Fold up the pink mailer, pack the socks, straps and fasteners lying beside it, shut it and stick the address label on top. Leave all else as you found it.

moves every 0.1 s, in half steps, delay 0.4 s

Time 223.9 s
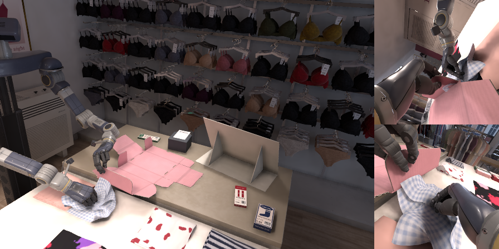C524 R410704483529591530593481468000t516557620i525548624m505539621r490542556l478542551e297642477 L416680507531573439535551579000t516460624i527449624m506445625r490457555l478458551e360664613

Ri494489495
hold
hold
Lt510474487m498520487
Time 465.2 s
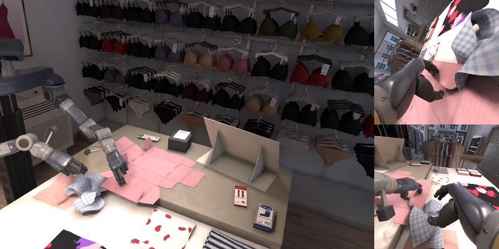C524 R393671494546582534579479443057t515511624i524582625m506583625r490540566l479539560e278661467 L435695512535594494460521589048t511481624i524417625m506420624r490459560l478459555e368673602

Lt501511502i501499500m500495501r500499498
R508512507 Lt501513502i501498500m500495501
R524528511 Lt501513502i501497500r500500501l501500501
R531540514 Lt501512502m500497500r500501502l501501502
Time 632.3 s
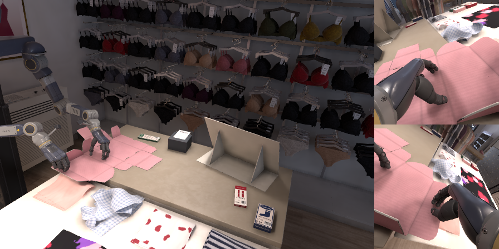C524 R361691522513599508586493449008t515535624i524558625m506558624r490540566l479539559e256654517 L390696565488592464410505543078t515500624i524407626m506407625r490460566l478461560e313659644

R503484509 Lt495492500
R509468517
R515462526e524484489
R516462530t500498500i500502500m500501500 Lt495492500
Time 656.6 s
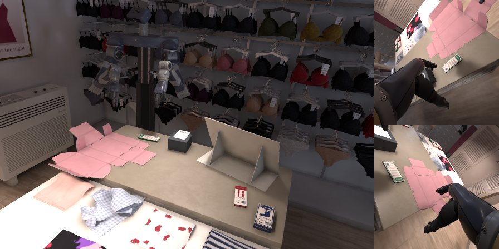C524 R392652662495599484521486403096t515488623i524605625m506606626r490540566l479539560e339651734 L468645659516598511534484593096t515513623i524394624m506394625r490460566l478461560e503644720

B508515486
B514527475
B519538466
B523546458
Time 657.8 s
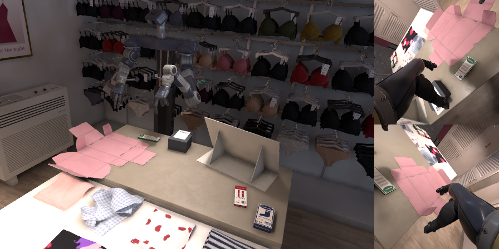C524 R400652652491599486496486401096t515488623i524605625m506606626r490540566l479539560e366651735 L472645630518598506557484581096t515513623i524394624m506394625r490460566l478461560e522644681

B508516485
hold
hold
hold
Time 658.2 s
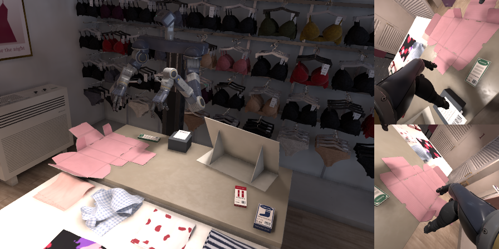C524 R403652645489599488483486402096t515488623i524605625m506606626r490540566l479539560e380651732 L471645614519598504567484573096t515513623i524394624m506394625r490460566l478461560e526644658

hold
hold
hold
hold
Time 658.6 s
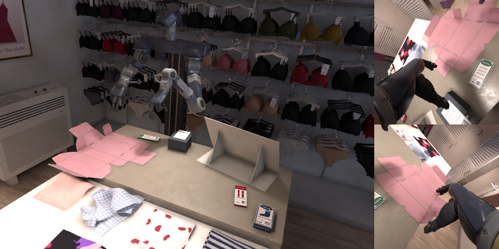C524 R402652643489599488480486403096t515488623i524605625m506606626r490540566l479539560e382651731 L470645610519598504568484571096t515513623i524394624m506394625r490460566l478461560e527644653

hold
hold
hold
hold
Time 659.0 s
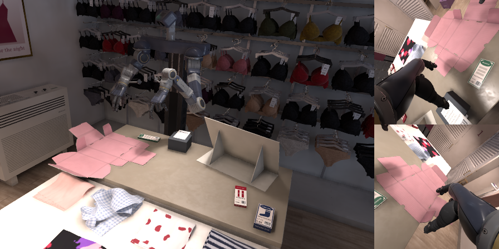C524 R402652644489599488480486403096t515488623i524605625m506606626r490540566l479539560e382651731 L470645611519598504568484571096t515513623i524394624m506394625r490460566l478461560e527644653

hold
hold
hold
hold
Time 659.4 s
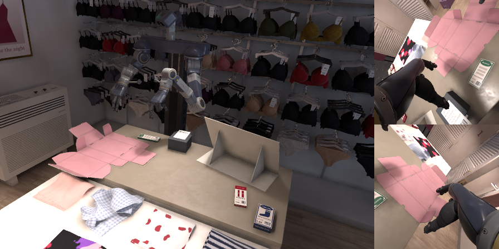C524 R402652644489599488480486403096t515488623i524605625m506606626r490540566l479539560e382651731 L470645611519598503568484571096t515513623i524394624m506394625r490460566l478461560e527644653

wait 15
B502499500
B511496500
B522491499
B528488499
B525490499
B514495500
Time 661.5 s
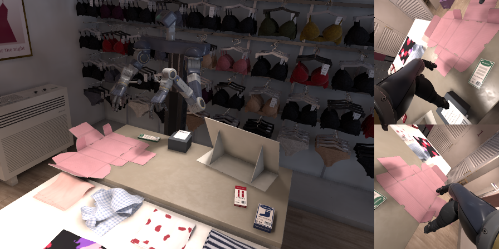C524 R402652644489599488480486403096t515488623i524605625m506606626r490540566l479539560e382651731 L470645611519598503568484571096t515513623i524394624m506394625r490460566l478461560e527644653

hold
hold
hold
hold
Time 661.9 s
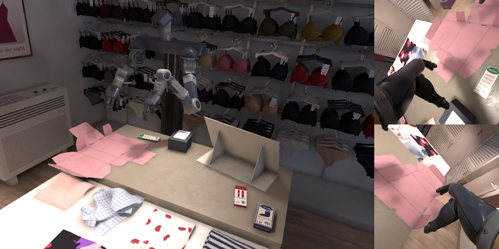C524 R395652637489599488480486403096t515488623i524605625m506606626r490540566l479539560e374651723 L462645604519598503569484571096t515513623i524394624m506394625r490460566l478461560e518644645

hold
hold
hold
hold
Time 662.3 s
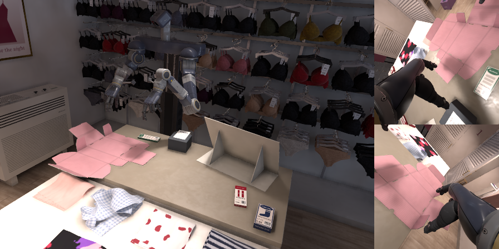C524 R394651637489599487480485403096t515488623i524605625m506606626r490540566l479539560e373651723 L462644604519598503569485571096t515513623i524394624m506394625r490460566l478461560e518644645

hold
hold
hold
R498504499 L498504499
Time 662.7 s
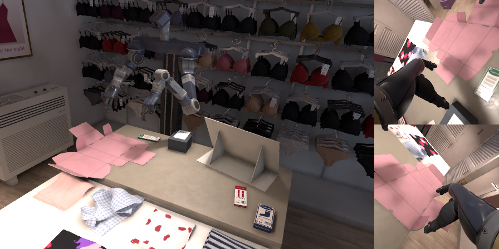C524 R393652635490599488480486403096t515488623i524605625m506606626r490540566l479539560e373651722 L460645602520598504569484571096t515513623i524394624m506394625r490460566l478461560e518644644

R500512500e499512498 L499512502e499512498
R501528502e499530498 L501528502e499530498
R501542502e500542500 L501542502e500542500
R501550502e505546506 L501550502e501546504
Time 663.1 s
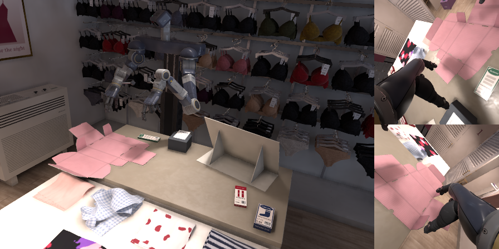C524 R393652636489599488480486403096t515488623i524605625m506606626r490540566l479539560e373651723 L461645603519598503568484571096t515513623i524394624m506394625r490460566l478461560e518644644

R501548502e505544506 L501548502e501546504
R499542502e502542501 L499542502e499542502
R499536502e499538498 L499536502e499538498
R501528502e494534492 L501528502e498532493
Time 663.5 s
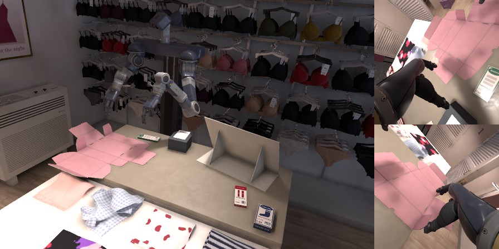C524 R393658635489599488480486403096t515488623i524605625m506606626r490540566l479539560e373657723 L461651603519598503569484571096t515513623i524394624m506394625r490460566l478461560e518650645

R501512502e493520489 L501512502e497520491
hold
hold
L501500502
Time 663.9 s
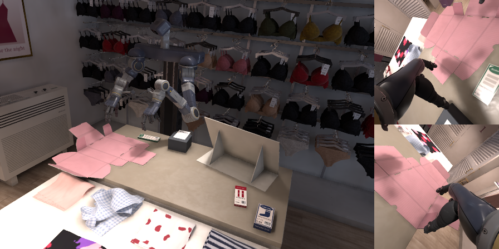C524 R393668635489599488480486403096t515488623i524605625m506606626r490540566l479539560e374666724 L461661603519598503568484571096t515513623i524394624m506394625r490460566l478461560e518659645

hold
hold
hold
Lt503498501i500498499
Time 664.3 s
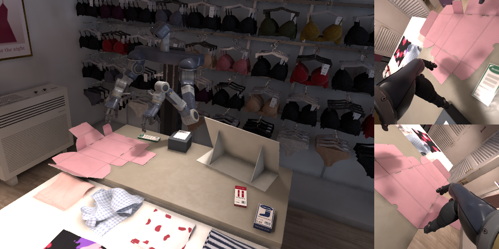C524 R393670635489599488480486403096t515488623i524605625m506606626r490540566l479539560e373669722 L461663603519598503569484571096t515513623i524394624m506394625r490460566l478461560e518662644

Lt527482503i500494497m500494499r500501503
Lt554452493i501477487m499480496r499497524l501501509
Lt555424473i502467479m499466488r495462551l494484537
Lt523412455i503468475m498467484r493409537l484442540
Lt490431460i502480481m499480487r494405506l479420514
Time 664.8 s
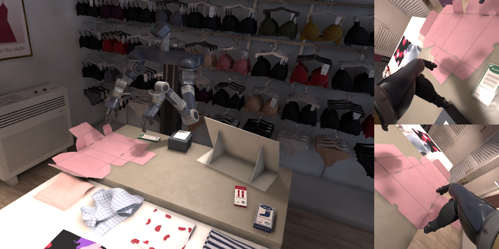C524 R393670635489599488480486403096t515488623i524605625m506606626r490540566l479539560e373669722 L461663602519598503569484571096t516512623i524394624m506394625r490460566l478461560e518662644

Lt479461477i501492491m499490491l487436488
Lt489488492i500500499m500495495l494474486
Lt494500503i501502502m500514510r500502502l498495496
Lt492509512i502513511m500569519r502543518l501517511
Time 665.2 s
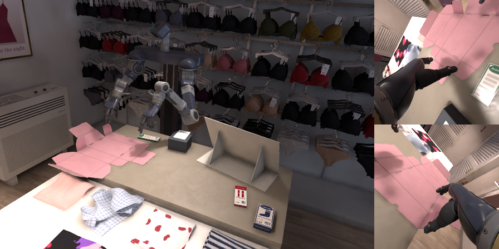C524 R393670635489599488480486403096t515488623i524605625m506606626r490540566l479539560e373669722 L461663603519598503569484571060t580437599i526365607m505360614r485420620l473443599e518662644

Lt485515516i503519513m500604487r506590499l511556513
Lt478516512i502520512m501583448r507590459l519578482
Lt480513507i501512506m500538442r504552439l515558455
Lt489508503r502513461l510522457
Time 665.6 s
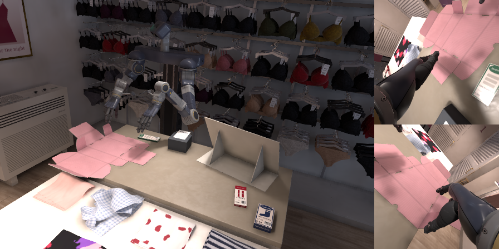C524 R393670635489599488480486403096t515488623i524605625m506606626r490540566l479539560e373669722 L461663603519598503569484571028t561400577i526363604m505353609r483362604l458381589e518662644

Lt495503501i500500499m500500491l503501479
Lt499502500i500500499m500499497r500499495l501499493
Lt500501500i500498498
Lt500501500m500500499
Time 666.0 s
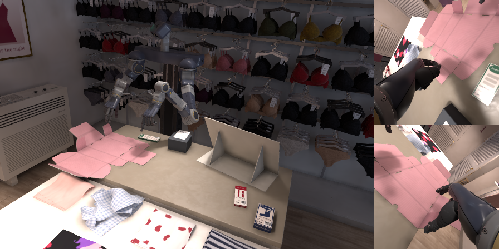C524 R393670635489599488480486403096t515488623i524605625m506606626r490540566l479539560e373669722 L461663603519598503568484571000t537417594i529389622m505460574r490463575l476461577e518662644

Rt508505502i500505498m500502500 Li501496498
Rt536526501i501515493m500512498r500498508l500500502
Rt557556487i502529482m499521495r498513538l498502520
Rt549580467i503532476m498538482r493558552l490526542
